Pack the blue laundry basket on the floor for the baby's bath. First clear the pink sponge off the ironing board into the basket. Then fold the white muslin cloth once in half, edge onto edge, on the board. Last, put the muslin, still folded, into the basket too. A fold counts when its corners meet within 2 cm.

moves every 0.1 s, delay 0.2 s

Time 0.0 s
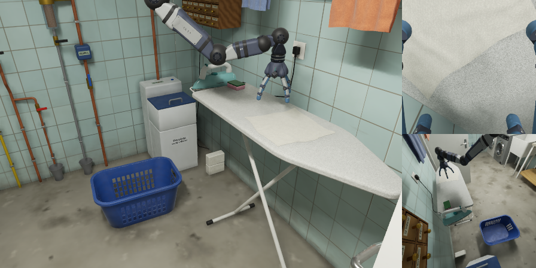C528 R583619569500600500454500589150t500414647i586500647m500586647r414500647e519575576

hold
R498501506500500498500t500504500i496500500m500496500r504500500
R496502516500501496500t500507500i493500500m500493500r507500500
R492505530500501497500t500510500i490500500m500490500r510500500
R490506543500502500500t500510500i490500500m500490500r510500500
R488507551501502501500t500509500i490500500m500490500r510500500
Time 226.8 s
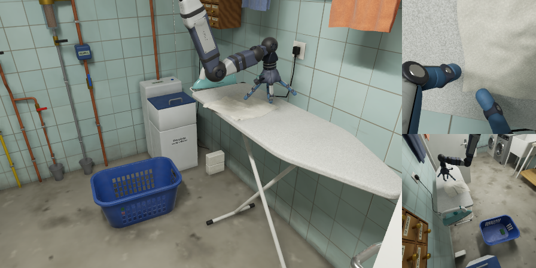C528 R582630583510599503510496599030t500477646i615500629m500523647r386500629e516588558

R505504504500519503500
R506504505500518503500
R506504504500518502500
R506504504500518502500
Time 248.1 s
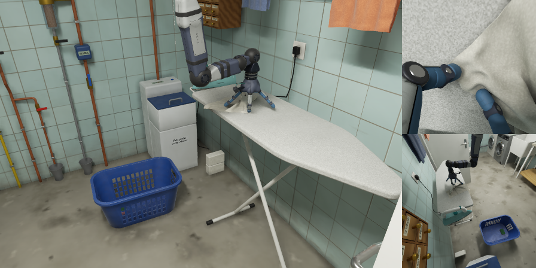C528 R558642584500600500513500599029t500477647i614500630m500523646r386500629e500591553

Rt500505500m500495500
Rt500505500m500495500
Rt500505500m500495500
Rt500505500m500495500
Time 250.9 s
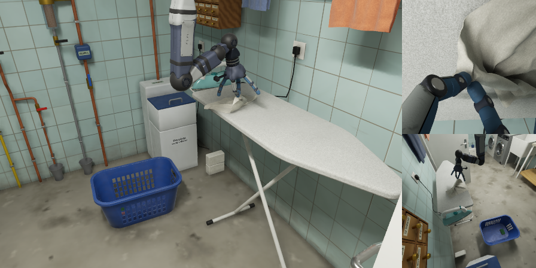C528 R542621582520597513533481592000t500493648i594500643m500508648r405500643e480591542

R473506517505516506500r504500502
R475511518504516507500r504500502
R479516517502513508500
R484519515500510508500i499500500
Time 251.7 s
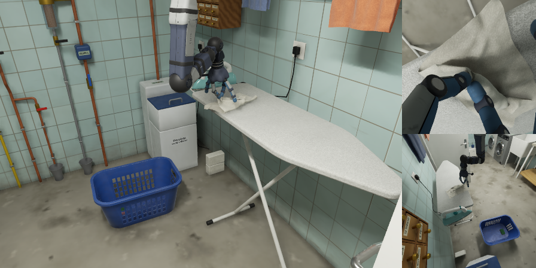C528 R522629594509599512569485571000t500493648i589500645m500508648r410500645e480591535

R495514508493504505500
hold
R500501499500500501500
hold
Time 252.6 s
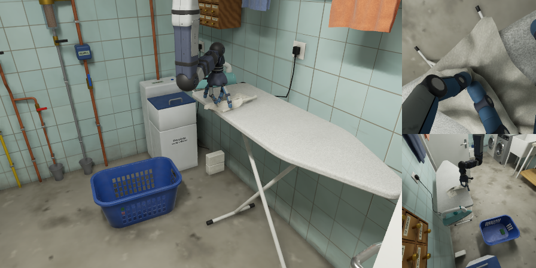C528 R520637598500600501575499566000t500493648i589500645m500508648r410500645e487592542

R500499499501500499500t500485499i519500489m500514499r482500489
R500499500t500484500i514500491m500516500
R499498500502500499500t500490501i512500491m500511501r489500492
R500492500505500498500t500497500i507500494r492500494
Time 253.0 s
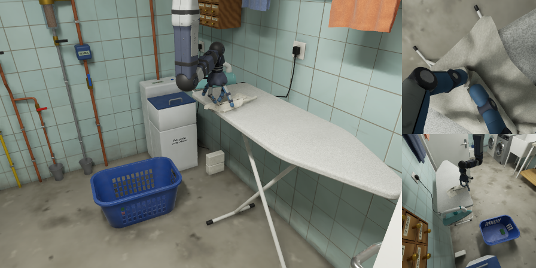C528 R520636598501600502575498566016t500483646i606500637m500515646r395500637e486592542

R500485499507500496500
R501477501509501494500
R501472503510501494500
R504476507509505496500
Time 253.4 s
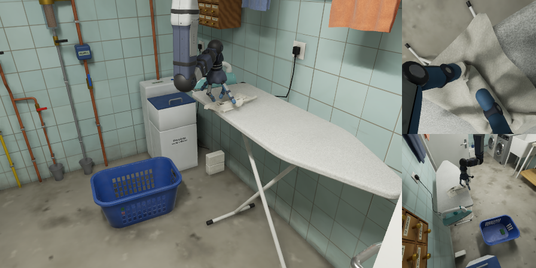C528 R520630599507599512575487565029t500477646i614500630m500523646r385500629e484591537

R508483512507511499500
R510489515505515501500
R510492514504517502500
R510495514504518503500
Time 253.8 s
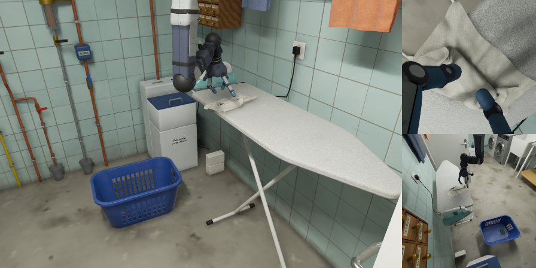C528 R522622602512597521581479555029t500477646i614500630m500523647r385500629e484591537

R510496515504518503500
R510496515504518503500
R509495514504518503500
R509495514504518504500
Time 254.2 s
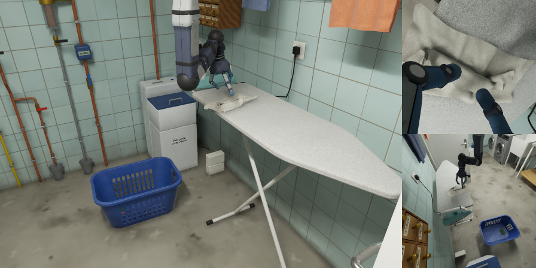C528 R527620610514596523594480527029t500477646i614500630m500523647r385500629e488592545

R510496515503518504500
R510496515503518504500
R509495514503517504500
R506497509502511502500
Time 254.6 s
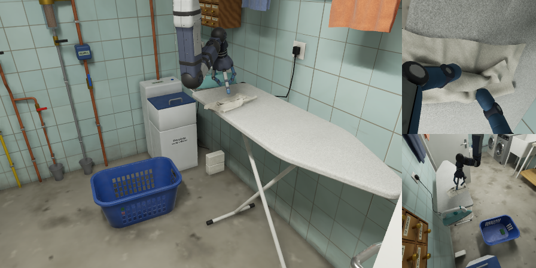C528 R531618616515596524599485500029t500477646i614500630m500523647r385500629e492592552

hold
hold
hold
R507503500498492498500
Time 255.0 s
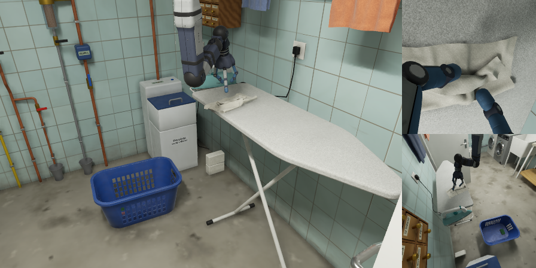C528 R533617618515596524599487490029t500477646i614500630m500523647r385500629e494592554

R514506501496485497500
R518507502495482496500
R517507502495482495500
R517508502495482496500
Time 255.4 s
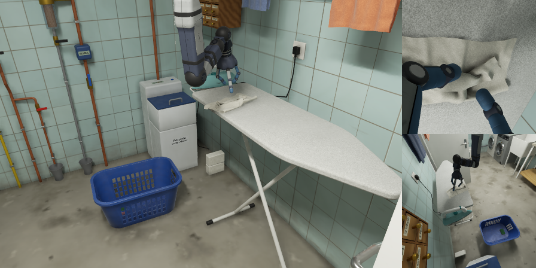C528 R538619618515596522598483508029t500477646i614500630m500523647r385500629e496592556

R517508502494482497500
R518507501494482498500
R517507502494482498500
R517507502494482499500
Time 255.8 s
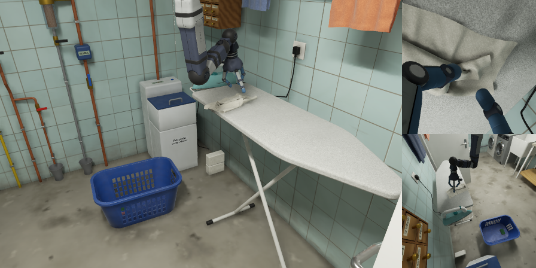C528 R545623619514597518592481535029t500477646i614500630m500523647r385500629e499591560

R517507502494482499500
R518507501494482499500
R517507502494481500500
R517507502494482501500
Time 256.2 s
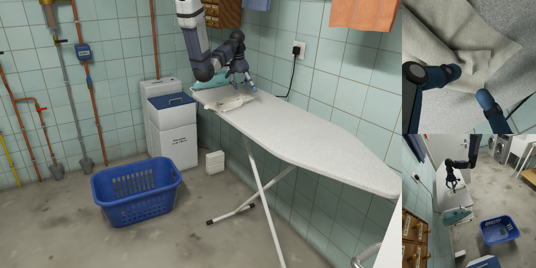C528 R551626620511599513580483557029t500477646i614500630m500523647r385500629e503590564

R517507502495482501500
R517508501496481500500
R517508502496482500500
R516510502496484501500
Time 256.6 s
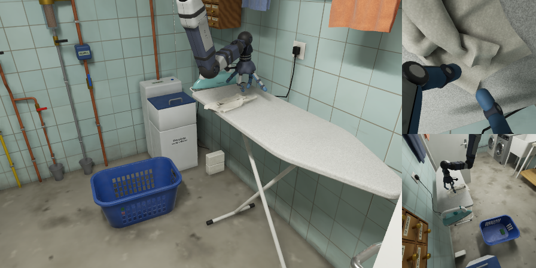C528 R559629620507599508561490578029t500477646i614500630m500523647r385500629e509587569

R516513502497487502500
R510519502497492503500
R504523503496497503500
R496519505497500502500
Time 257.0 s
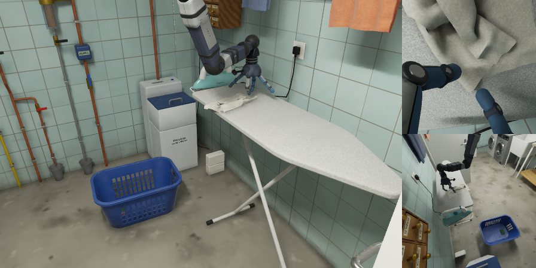C528 R565634621503600504543495590029t500477646i614500630m500523647r385500629e515585573

R491513506
R488506508500500501500
R487502508
R486500509500500500500
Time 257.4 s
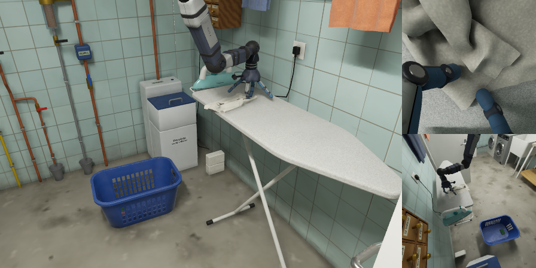C528 R562641623500600500542500591029t500477646i614500629m500523647r385500629e516583575

R485500509
R486500509
R487500509
R487500509
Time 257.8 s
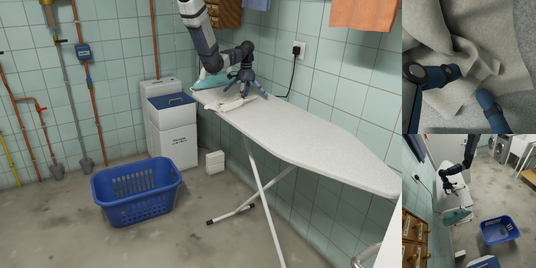C528 R557641627500600500542500591029t500477646i614500630m500523647r385500629e514584576

R487500509
R486500509
R486500509
R486499509
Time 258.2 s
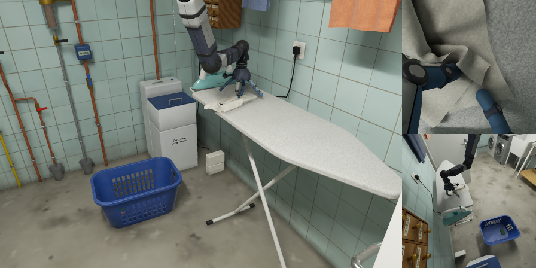C528 R551641631500600500542500591029t500477646i614500630m500523647r385500629e511584577

R487497508
R489487508
R493477505501500499500
R503469497502500498500
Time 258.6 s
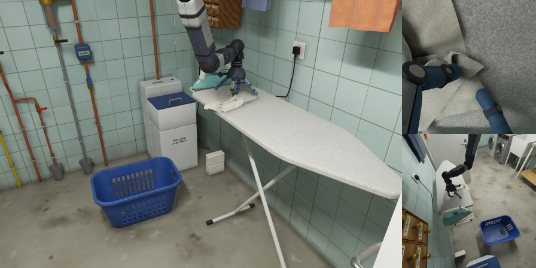C528 R546640634500600500542500591029t500477646i614500630m500523647r385500629e510584578

R511468488503500498500
R510479490
hold
hold
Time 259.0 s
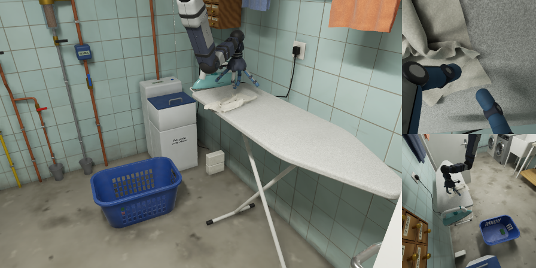C528 R548627632503600504542495591029t500477646i614500629m500523647r385500629e510585577

R501500500
R501500500500501500500
R501501499500508500500
R501503498500515501500
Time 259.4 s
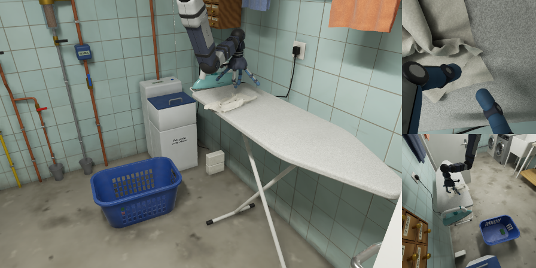C528 R548627632503600503542496591029t500477646i614500629m500523647r385500629e510585577

R502503498500517501500
R503503498500518501500
R502503499500519501500
R502503498500518501500
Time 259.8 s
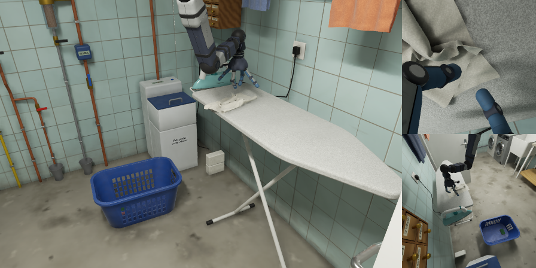C528 R549628631502600503560496580029t500477646i614500629m500523647r385500629e510585577

R502503498500518501500
R502504498500518500500
R502503498500518500500
R502503498500518501500
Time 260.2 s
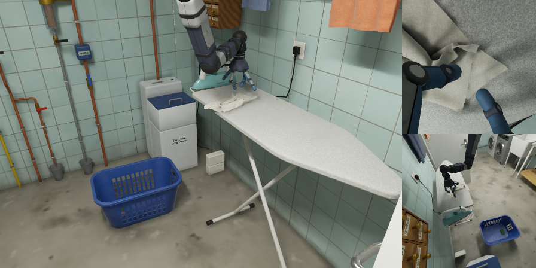C528 R550630631501600502579497561029t500477646i614500629m500523647r385500629e511585577

R502503498500518501500
R502503498500518501500
R502503498500518500500
R502503498500518500500
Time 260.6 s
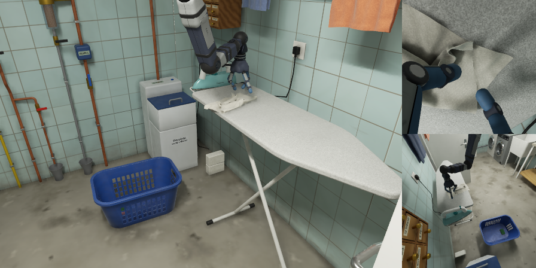C528 R550631630501600502593498537029t500477646i614500629m500523647r385500629e511585576

R502504498499518501500
R502504498499518501500
R503503498500518500500
R502503498500518500500
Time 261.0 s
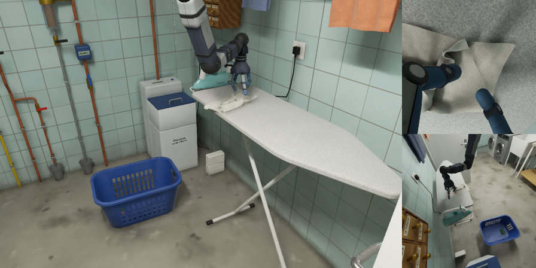C528 R551633629500600501599499511029t500477646i614500629m500523647r385500629e511585576

R502503498500518500500
R502503498500518501500
R502503498500518501500
R502502499500517500500
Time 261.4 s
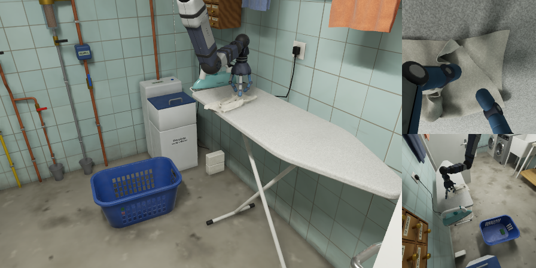C528 R552634628500600500598500480029t500477646i614500629m500523647r385500629e512585576

R501501499499511500500
hold
hold
hold
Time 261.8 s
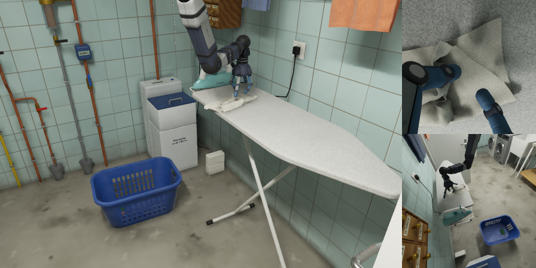C528 R553635627500600500593500464029t500477646i614500629m500523647r385500629e512584576

R500506500
R500511500
R500514500
R500513500
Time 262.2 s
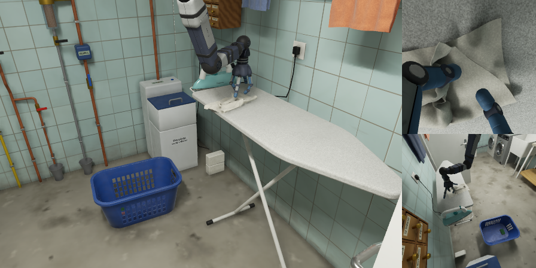C528 R553637627500600500593500464029t500477646i614500629m500523647r385500629e512585576

R501511501501503500500
R503508502501506500500
R506504504500511500500
R508501505500515499500
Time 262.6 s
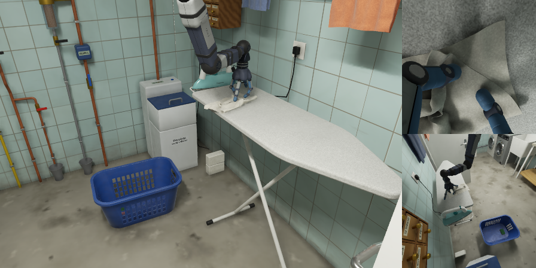C528 R553642628499600500592501461029t500477646i614500629m500523646r385500629e512585576

R509500505500516499500
R509501505500516500500
R509501505500517500500m500502501
R509500505500517500500
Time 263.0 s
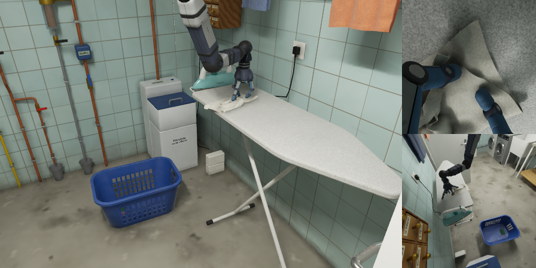C528 R557642630500600500581500441028t500477646i614500629m500522646r385500629e514583578

R508500505500516500500t500499501m501502501
R509500505500515499500
R505501503500510500500
hold
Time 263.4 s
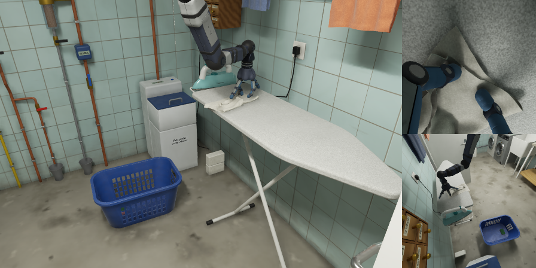C528 R560642632500600500564500423029t500477647i614500629m500523647r385500629e517581581

Rm501502500
hold
hold
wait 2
R502501501500506499500
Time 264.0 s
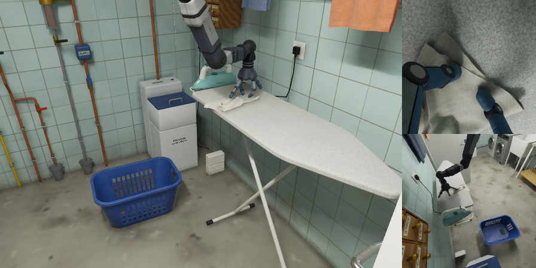C528 R561642632499600500562500421030t500477647i614500629m500523646r385500629e518581581

R504501502500512499500m500501501
R505501502500514500500
R504501502500515500500
R504501501500515500500
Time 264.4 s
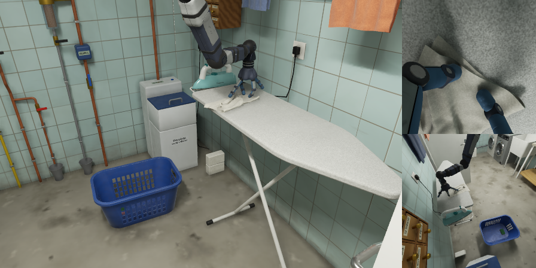C528 R562642633500600500550500413030t500477647i614500629m500524647r385500629e519580582

R504501501500514500500m501500501
R503501501500509500500t500498501
hold
hold
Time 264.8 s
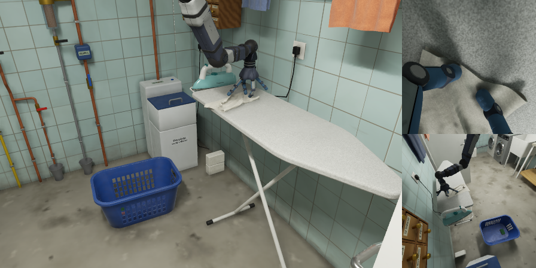C528 R563642633500600500533500406030t500477647i614500629m499523647r385500629e520579583

Rm502501500
R500499500
R500487500
R498475499
R492471497500499499500t500500499m499499499
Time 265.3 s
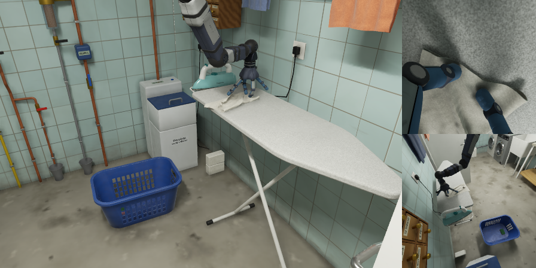C528 R563641633500600500532500405031t500476647i614500629m501523647r385500629e520579583

R483475492501498499500t500501499
R470483485504496497500
R459490479506494495500
R451495475507493495500
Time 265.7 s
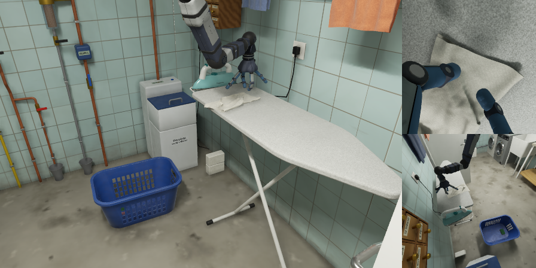C528 R560631632501600501534501406030t500476647i614500629m500523646r385500629e517581581

R450496476507493496500
R449496475505492497500
R449496476503492498500
R449496476502492500500
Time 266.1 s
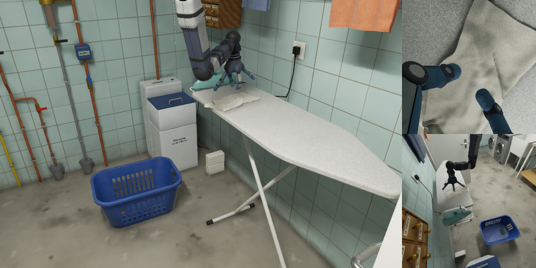C528 R539627622509599513544508410030t500477647i614500629m500522646r385500629e497591560

R453496477502493501500
R471497485501495501500
hold
R499500501
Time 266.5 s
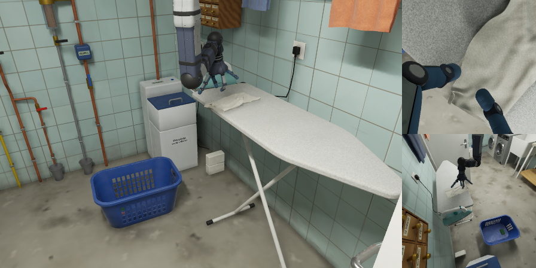C528 R520625613509598517552510415030t500477647i614500629m500523646r385500629e490592547

hold
R500502497
R503511480497497501500
R505520462494495501500
